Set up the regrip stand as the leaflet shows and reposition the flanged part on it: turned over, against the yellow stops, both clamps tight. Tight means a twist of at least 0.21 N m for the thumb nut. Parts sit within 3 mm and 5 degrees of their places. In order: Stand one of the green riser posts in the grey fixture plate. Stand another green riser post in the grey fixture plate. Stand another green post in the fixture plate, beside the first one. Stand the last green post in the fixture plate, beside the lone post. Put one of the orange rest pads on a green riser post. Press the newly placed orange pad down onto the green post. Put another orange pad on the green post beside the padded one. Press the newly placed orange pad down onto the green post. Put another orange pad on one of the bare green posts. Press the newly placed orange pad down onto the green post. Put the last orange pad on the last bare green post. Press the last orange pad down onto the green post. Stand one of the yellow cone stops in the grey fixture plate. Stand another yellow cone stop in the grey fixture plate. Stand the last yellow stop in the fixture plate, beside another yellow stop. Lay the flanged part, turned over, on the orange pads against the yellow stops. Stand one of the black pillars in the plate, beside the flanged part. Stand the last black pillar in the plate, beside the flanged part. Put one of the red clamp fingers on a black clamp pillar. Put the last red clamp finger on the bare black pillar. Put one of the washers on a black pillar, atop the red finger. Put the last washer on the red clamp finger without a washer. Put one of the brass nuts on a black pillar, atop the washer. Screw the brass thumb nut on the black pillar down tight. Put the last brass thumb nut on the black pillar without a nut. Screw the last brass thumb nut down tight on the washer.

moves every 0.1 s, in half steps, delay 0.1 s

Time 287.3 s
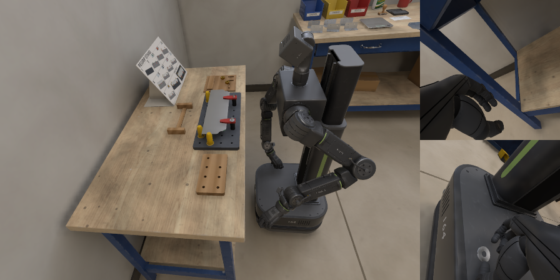C542 R589832523500600499567500425020t513516590i514563592m505537562r492534555l482532550e575721566 L537757379484598493591517538022t513478604i520443605m505443605r492466555l482467550e635695404

R500444500e498446504 L500446500e500448498
R500436500e495440509 L500436500e502442498
R500436500e497440510 L500436500e502442498
R500438500e497442508 L500438500e502442498
R500442500e499444504 L500442500e500444498
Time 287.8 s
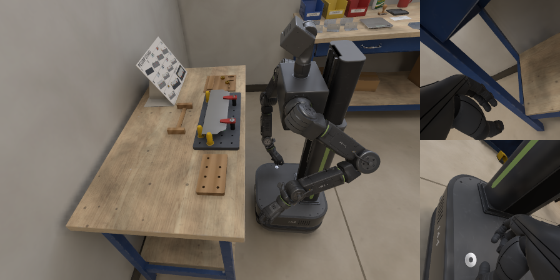C542 R589822523500600500567500425020t513516590i514563592m505537562r492534555l482532550e575710567 L537748379484598493591517538022t513478604i520443605m505443605r492466555l482467550e635685404

R500444500e500444502 L500444500e500446500
R500448500e500448498 L500448502e500448500
R500450500e501448496 L500450502e500450502
R500448500e500448498 L500448502e500448500
R500448500e500448498 L500448500e500448500
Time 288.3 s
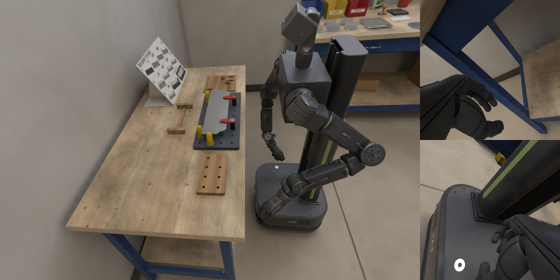C542 R589810523500600499567500425020t513516590i514563592m505537562r492534555l482532550e575699568 L537735379484599493591517538022t513478604i520443605m505443605r492466555l482467550e636674404

R500448500e500448498 L500448500e500448500
R500446500e500446500 L500446500e500446500
R500446500e500446500 L500446500e500446500
R500446500e500446500 L500446500e500446500
R500448500e502448498 L500448500e498448500
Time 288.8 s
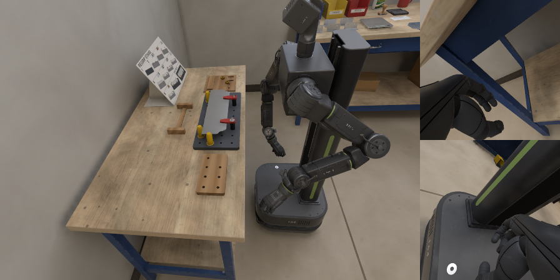C542 R589799523500600499567500425020t513516590i514563592m505537562r492534555l482532550e575688568 L537724379484599493591517538022t513478604i520443605m505443605r492466555l482467550e636663404

R500446500e500446500 L500446500e500446500
R500446500e500446500 L500446500e500446500
R500444500e500444502 L500444500e500446500
R500446500e500446500 L500446500e500446500
R500446500e500446500 L500446500e500446500
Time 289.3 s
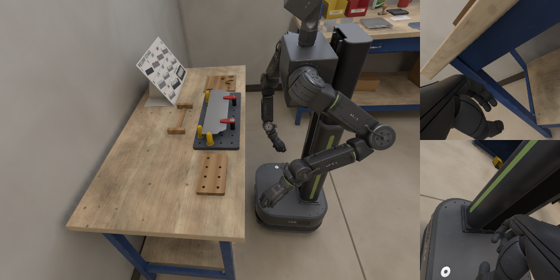C542 R589788523500600499567500425020t513516590i514563592m505537562r492534555l482532550e575677568 L537713379484598493591517538022t513478604i520443605m505443605r492466555l482467550e636652404

R500446500e500446500 L500446500e500446500
R500446500e500446500 L498446500e500446500
R500446500e500446498 L498446500e500446500
R500446500e500446498 L500446500e500446500
R500446500e500446498 L500446500e500446500
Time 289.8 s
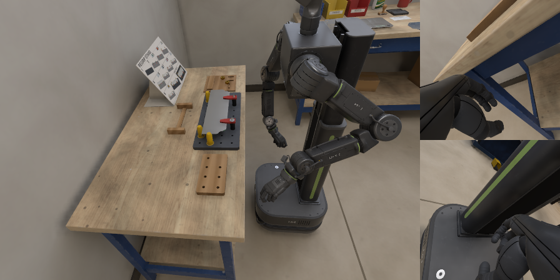C542 R589778523500600499567500425020t513516590i514563592m505537562r492534555l482532550e575665568 L537703379484598493591517538022t513478604i520443605m505443605r492466555l482467550e635641404

R500446500e500446500 L500446500e500446500
R500446500e502446500 L500446500e500446500
R500446500e502446498 L500446500e500446500
R500450500e503448494 L500450500e500446502
R500456500e506452487 L500456500e498450504
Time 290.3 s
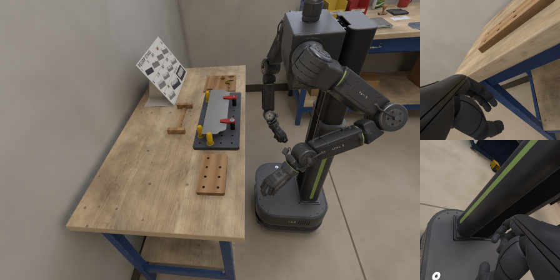C542 R589767523500600499567500425020t513516590i514563592m505537562r492534555l482532550e575654567 L537692379484598493591517538022t513478604i520443605m505443605r492466555l482467550e635629404

R500466500e506462489 L500466500e498460504
R500476500e503474492 L500476500e498472502
Re500486498 Le500486500
hold
hold
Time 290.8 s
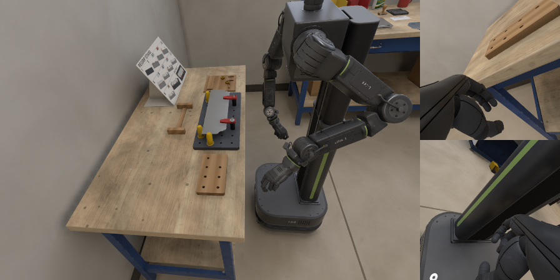C542 R589759523500600499567500425020t513516590i514563592m505537562r492534555l482532550e576647565 L537684379484598493591517537022t513478604i520443605m505443605r492466555l482467550e635622404

R500498500
hold
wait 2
Rt500498503i500502504m500500503
Rt501492510i501510511m499502517
Rt502483513i501520512m499520535
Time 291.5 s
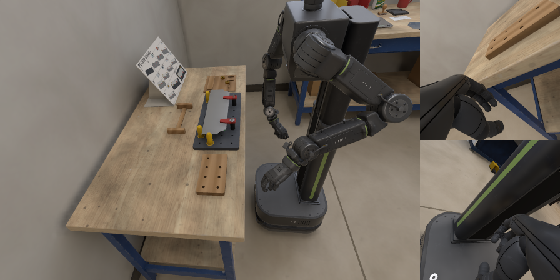C542 R589759523500600499567500425022t513515592i513564594m505536564r492534555l482532550e576647566 L537684379484598493591517538022t513478604i520443605m505443605r492466555l482467550e635622404

Rt500478509i506520508m500540537
Rt499482503i505514502m501549524
Ri504504500m501533508
Rt499496499i502502499m501518500
Rt499498500
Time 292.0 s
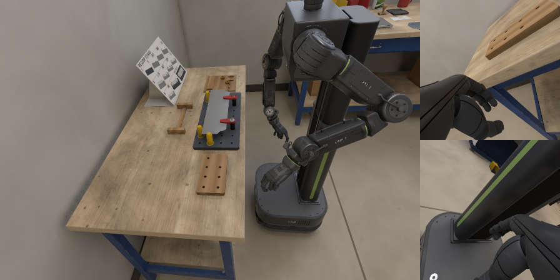C542 R589759523500600499567500425080t513491603i519587605m505585605r492534555l482532550e576647566 L537684379484598493591517538022t513478604i520443605m505443605r492466555l482467550e635622404

Rm500503500
R499494506t500508501i500493501m500495500
R500472528t500515501i500487501m500489500
R503448553500502500500t500515501i500485501m500488500
R504424577t500512500i500487500m500488500
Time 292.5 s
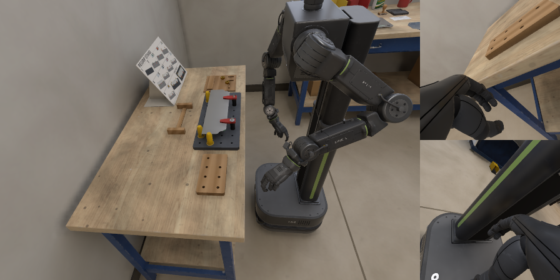C542 R589756525500600500567500425067t513500604i520579605m505582605r492534555l482532550e575646567 L537684379484598493591517538022t513478604i520443605m505443605r492466555l482467550e635622404

R506410592500504498500t500506500i500494500m500488500
R505400598t500505500i500495500m500495500
R503396597500504498500t500503500m500495500
R500392595500504500500t500505500m500499500e522394592
R494390590500506500500t500509499i500496500m500497500r500500498l500501498
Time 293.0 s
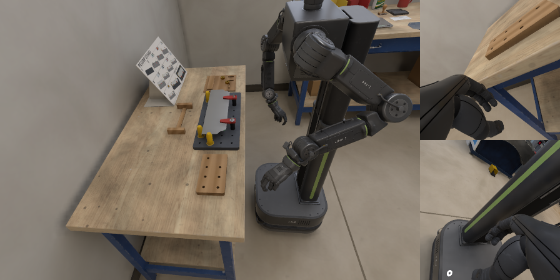C542 R590738544500600500565500424046t513510605i520568605m505569605r492534555l482532550e577630588 L537684379484598493591517537022t513478604i520443605m505443605r492466555l482467550e635622404

R491386586500510500500t500501500i500499500m500499500r500500501l500501500
R485384581500514498500t500497500i500501500l500500501
R480380578500516500500
R476378574500518500500t500498500i500501500
R475378569500518500500
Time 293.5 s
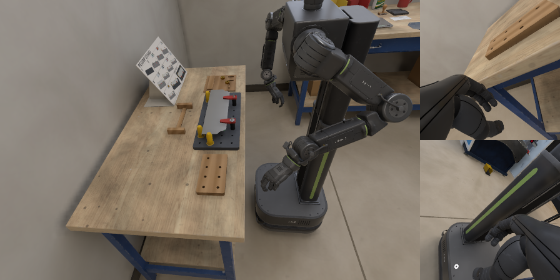C542 R588717559500600501560501420043t513512604i520567605m505568605r492534556l482533550e585606604 L537684379484598493591517537022t513478604i520443605m505443605r492466555l482467550e635622404

R473378567498518500500
R473378567498518498500
R471376569498518500500
R465378566500518500500
R457380565500518500500
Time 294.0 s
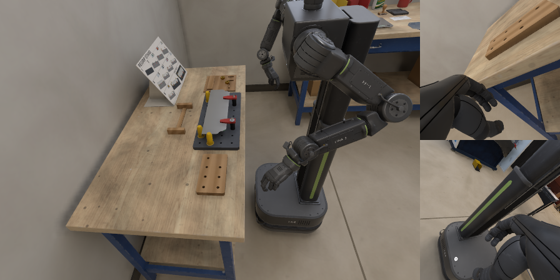C542 R582689575500600500548500412044t513511604i520568605m505568605r492534556l482533550e599583608 L537684379484598493591517538022t513478604i520443605m505443605r492466555l482467550e635622404

R444384561500520500500e556442485
R428390557500522500500e540466487
R413400549500526500500
R398412543500530500500
R384424535498532500500
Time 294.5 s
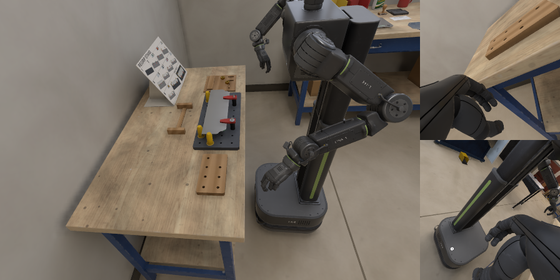C542 R569667587500600501534501406044t513511604i520568605m505568605r492534556l482533550e610571605 L537684379484598493591517538022t513478604i520443605m505443605r492466555l482467550e635622404

R373434528498532500500
R366444521500532500500
R362452518500532500500
R361464516500530500500
R357478512500530500500
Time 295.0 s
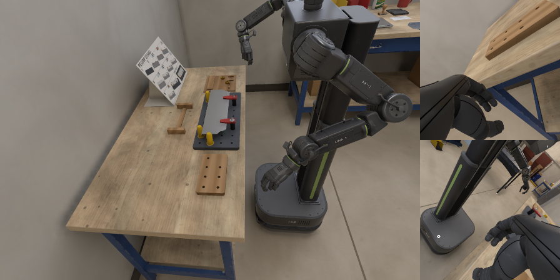C542 R543655593501600500512500401044t513511604i520568605m505568605r492534556l482533550e603576607 L537684379484598493591517537022t513478604i520443605m505443605r492466555l482467550e635622404

R356496507500528502500
R356514503500526502500
R361532500502526502500
R373548500502524502500e395556482
R405566498e410546480
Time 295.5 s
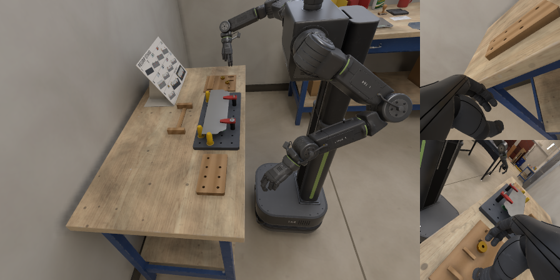C542 R515656594501600499493499400044t513511604i520568605m505568605r492534556l482533550e583588608 L537684379484598493591517537022t513478604i520443605m505443605r492466555l482467550e635622404

R440572498502510502500e432538481
R470556498e461528487
hold
hold
hold
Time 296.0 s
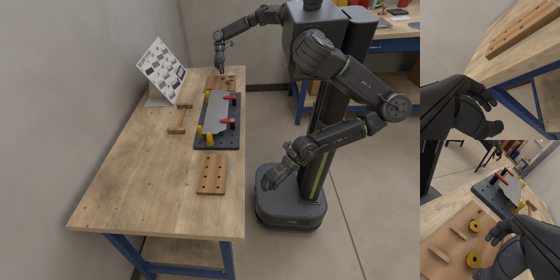C542 R504667595501600500487500401044t513511604i520568605m505568605r492534556l482533550e571595605 L537684379484599493591517537022t513478604i520443605m505443605r492466555l482467550e635622404

hold
hold
hold
R500498498
R501496496
hold
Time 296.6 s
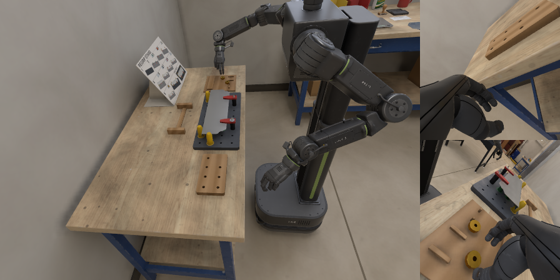C542 R504667594500600500487500401044t513511604i520568605m505568605r492534556l482533550e571595605 L537684379484598493591517537022t513478604i520443605m505443605r492466555l482467550e635622404

hold
R502498498
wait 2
R500504498
R499524496
R499546496
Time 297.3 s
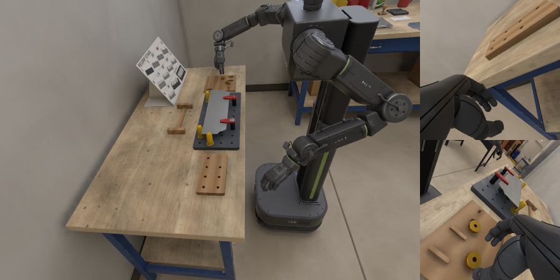C542 R504667594500600500487500401044t513511604i520568605m505568605r492534556l482533550e571595605 L537684379484598493591517537022t513478604i520443605m505443605r492466555l482467550e635622404

R499556496
R500550498
R500534498
hold
hold
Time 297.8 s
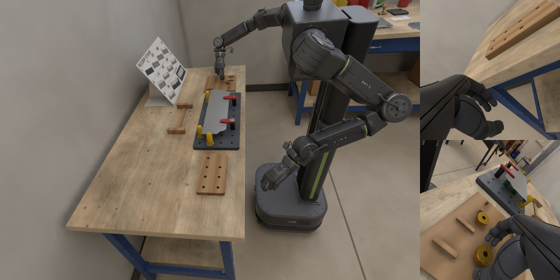C542 R504676594500600500487500401044t513511604i520568605m505568605r492534556l482533550e568600603 L537684379484599493591517537022t513478604i520443605m505443605r492466555l482467550e635622404

hold
hold
Rt500505500i500495500m500495500
hold
Rt500505500i500495500m500495500
Rt500504500i500495500m500495500
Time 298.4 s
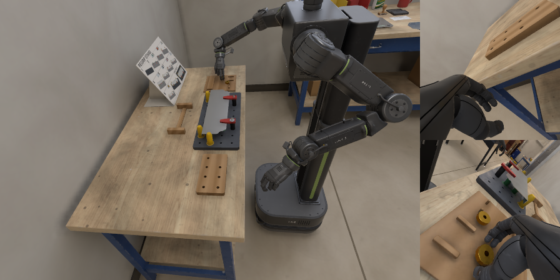C542 R504677594500600500487500401037t513514604i520564605m505564605r492534556l482533550e568600602 L537684379484598493591517537022t513478604i520443605m505443605r492466555l482467550e635622404

Rt500504500i500495500m500495500
Rt500504500i500495500m500495500
Rt500504500i500495500m500495500
Rt500504500i500495500m500495500
Rt499500500i500499500m500499500
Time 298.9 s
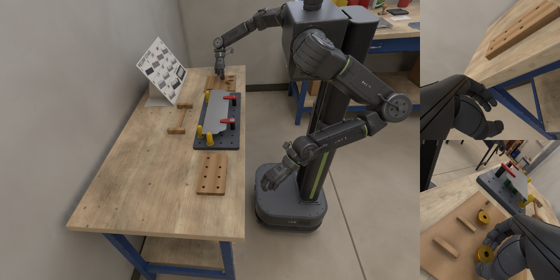C542 R504677594500600500487500401025t513520605i520557605m505558605r492534556l482533550e568600602 L537684379484598493591517538022t513478604i520443605m505443605r492466555l482467550e635622404

Rt500506499i500498499m500498499r500500499l500500499
Rt501511497i499496498m500496498r500500497l500500498
Rt501514496i499494498m500494497l501500498
R500490498l501500498
R500472498t501513497i499493499m500493498r500500498l501501498
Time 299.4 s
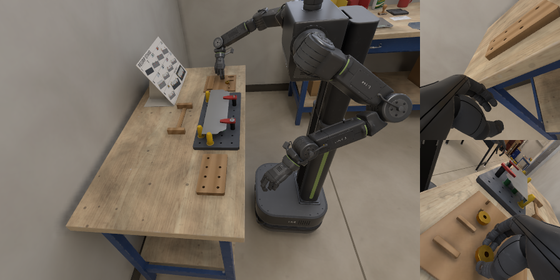C542 R504677594500600500487500401022t513521604i520556605m505557605r492534554l482533548e568600602 L537684379484598493591517537022t513478604i520443605m505443605r492466555l482467550e635622404

R500452498r500500498
R502434498r500500498l500500498
R502436498r500500498l500500498
R502456498
Rr500500498l500500498
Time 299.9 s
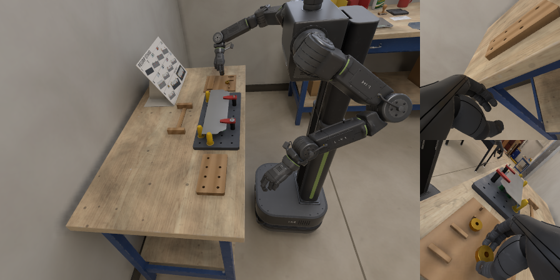C542 R504670594500600500487500401022t513521604i520555605m506556605r492534551l483533546e570596604 L537684379484599493591517537022t513478604i520443605m505443605r492466555l482467550e635622404

hold
hold
Rr499501499l500501499
R506496497
R533484498500494500500
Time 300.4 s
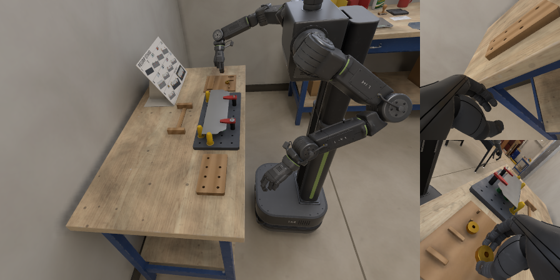C542 R504666594500600500487500401022t513521604i520555605m506556605r492534548l482534543e571595605 L537684379484599493591517537022t513478604i520443605m505443605r492466555l482467550e635622404

R567470499500488500500
R599460499500484500500r500501499l500501500
R621456498500480500500
R636462493500478498500
R640470492498476498500
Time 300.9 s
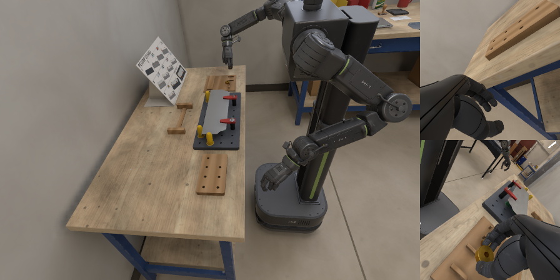C542 R520660594499600501496501400022t513521604i520555605m506556605r491535548l482535543e583589608 L537684379484598493591517537022t513478604i520443605m505443605r492466555l482467550e635622404

R643486488498472498500
R643498486498470498500
R643514482498468498500e574448489
R640526478498468498500e566458486
R635540473498466500500e552464487
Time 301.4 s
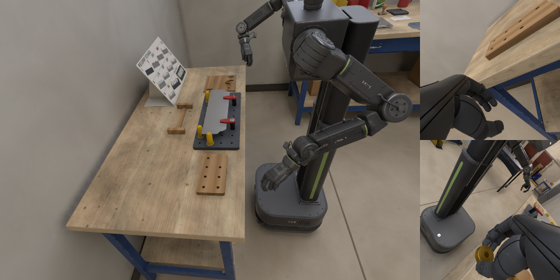C542 R546658592500600501514501401022t513521604i520555605m506556605r492535548l482535543e602576607 L537684379484598493591517538022t513478604i520443605m505443605r492466555l482467550e635622404

R629552466498466500500e538472489
R619566457500468498500e517484494
R605578449500470498500e500502500
R586592441500472498500
R567602434498476500500
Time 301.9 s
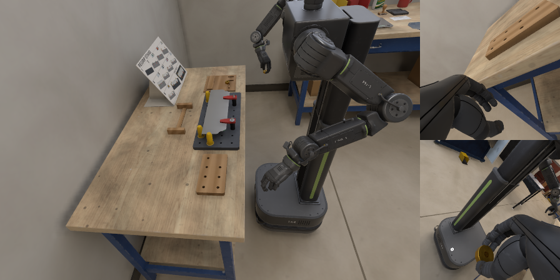C542 R572670585500600501536501407022t513521604i520555605m506556605r492535548l482535543e609571606 L537684379484598493591517538022t513478604i520443605m505443605r492466555l482467550e635622404

R550608428500478500500
R538612424500480500500
R530614421500480500500
R526614421500480500500
R526614423500480500500
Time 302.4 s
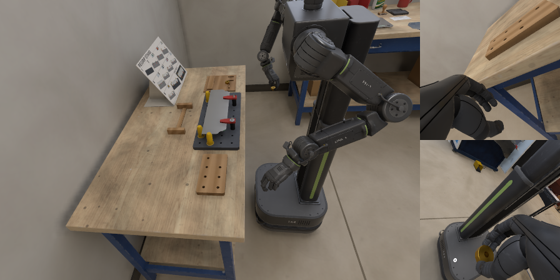C542 R583695570500600500552500414022t513521604i520555605m506556605r492535548l482535543e598585608 L537684379484598493591517537022t513478604i520443605m505443605r492466555l482467550e635622404

R524614422500480500500
R523614418500480500500
R521612414500482500500
R518608408500484500500e441616444
R515602403500486502500e444612434
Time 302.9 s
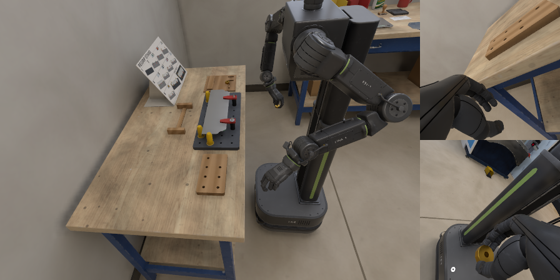C542 R588719553501600500563499422022t513521604i520555605m506556605r491535548l482535543e584608603 L537684379484598493591517537022t513478604i520443605m505443605r492466555l482467550e635622404

R509596398
R506590392
R501584385
R497578383
R494568390 L500500500
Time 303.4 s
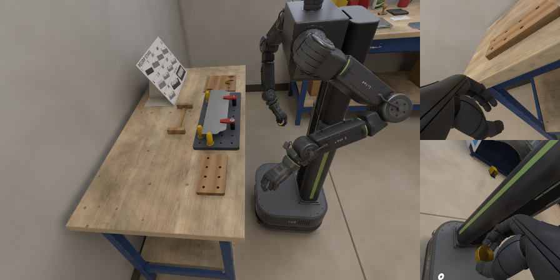C542 R590739532500600500567500426022t513521604i520555605m506556605r491535548l482535543e575631587 L537684379484598493591517538022t513478604i520443605m505443605r492466555l482467550e635622404

R494556406
R498536437
R498518467
hold
hold
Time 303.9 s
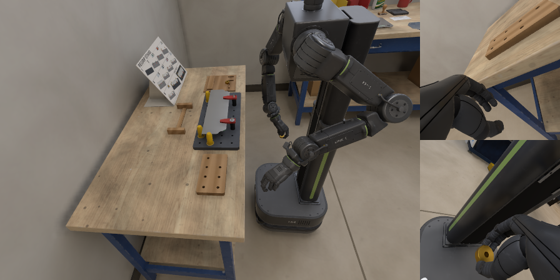C542 R589748517500600500567500426022t513521604i520555605m506556605r492535548l482535543e573643572 L537684379484599493591517538022t513478604i520443605m505443605r492466555l482467550e635622404

hold
R500500500
hold
R500502500 L500502500
R500508500e494506497 L500508500e500506500
R500516500e494516497 L500516500e500516500
R500528500e494528499 L500528500e500528500
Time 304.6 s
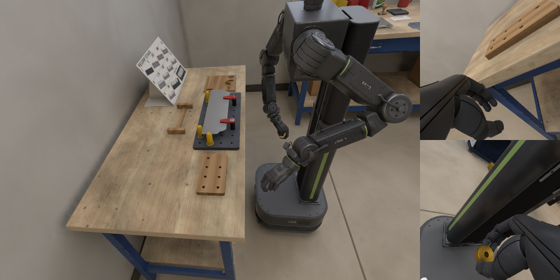C542 R589749517500600500567500426022t513521604i520555605m506556605r491535548l482535543e573643572 L537684379484598493591517537022t513478604i520443605m505443605r492466555l482467550e635622404

R500538500e498540500 L500538500e500540500
R500548500e500548500 L500548500e500548500
R500558500e502556496 L500558500e498554502
R500564500e503560492 L500564500e498558502
R500564502e503560492 L500564500e498560502
